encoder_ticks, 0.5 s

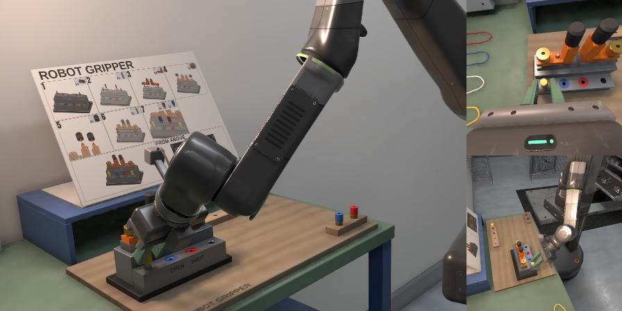R joints -53 54 86 -66 42 -61, 561 393 946, 64 -16 -75, -24 -97 0, 23. Torso joints 515. Base. Camera -28 998 1308, 55 -80 -25, -83 -55 -6
1448,2665,3031,1298,2521,1357,23,515,0,0,2048

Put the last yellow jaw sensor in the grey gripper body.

1439,2578,3086,1340,2546,1321,40,515,0,0,2048
